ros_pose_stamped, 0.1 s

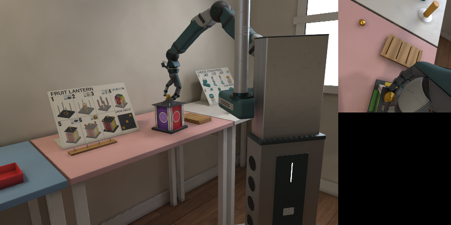R 462 392 178, -14 58 -80, 17 -78 -60, 28, tips 16 27 125, 21 70 125, 4 71 126. Base. Camera -989 574 437, 96 -12 -24, -14 -99 -4
pose: {position: {x: 0.4621, y: 0.3916, z: 0.1776}, orientation: {x: -0.943, y: -0.104, z: 0.039, w: 0.313}}
gripper: {position: 0.0280}
thumb: {thumb_x: 0.0165, thumb_y: 0.0272, thumb_z: 0.1246}
index: {index_x: 0.0211, index_y: 0.0697, index_z: 0.1253}
middle: {middle_x: 0.0043, middle_y: 0.0707, middle_z: 0.1261}
base: {forward: 0.0000, left: 0.0000, turn_left: 0.000}

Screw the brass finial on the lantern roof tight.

pose: {position: {x: 0.4638, y: 0.3937, z: 0.1774}, orientation: {x: -0.899, y: -0.301, z: 0.101, w: 0.301}}
gripper: {position: 0.0288}
thumb: {thumb_x: 0.0162, thumb_y: 0.0259, thumb_z: 0.1248}
index: {index_x: 0.0211, index_y: 0.0695, index_z: 0.1252}
middle: {middle_x: 0.0043, middle_y: 0.0697, middle_z: 0.1256}
base: {forward: 0.0000, left: 0.0000, turn_left: -0.001}
